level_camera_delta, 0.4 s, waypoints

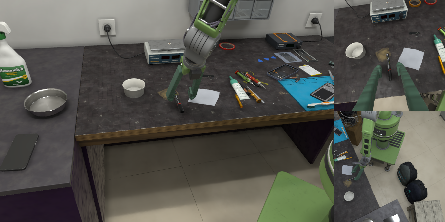R 77 568 820, -9 88 46, 98 0 20, 60. Camera 632, 2 62 78, 100 -4 0

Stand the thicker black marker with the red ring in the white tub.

R495540520500500500478
